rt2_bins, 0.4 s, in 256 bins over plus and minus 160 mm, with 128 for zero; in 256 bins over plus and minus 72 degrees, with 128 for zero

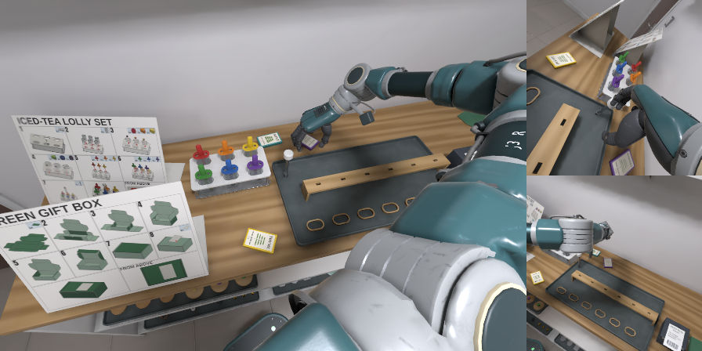R 436 -446 1054, -1 1 -100, 47 88 0, 54, tips 15 12 124, 23 81 125, 6 81 125, -10 40 66, -21 39 60. Base. Head -34 54. Camera 112 -48 1587, 48 -33 -82, -57 -82 0

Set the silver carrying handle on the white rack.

0 150 158 129 128 127 137 112 128 128 128 128 128 128 128 128 128 128 128 128 128 128 128 128 128 128 128 128
